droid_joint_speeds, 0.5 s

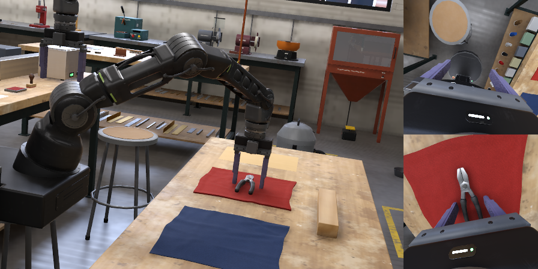R joints 59 37 22 70 -31 64 -32, 440 -621 19, 0 0 -100, 0 -100 0, 72. L joints -64 17 -27 97 -8 80 40, 391 -12 266, 0 0 -100, 0 -100 0, 110. Torso joints 542. Camera -1219 -763 530, 96 18 -22, 20 -97 11

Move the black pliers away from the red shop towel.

[0.00, -0.01, -0.01, 0.01, -0.01, -0.01, 0.01, 0.63, 0.00, 0.00, 0.00, 0.00, 0.00, 0.00, 0.00, 0.00, 0.000]
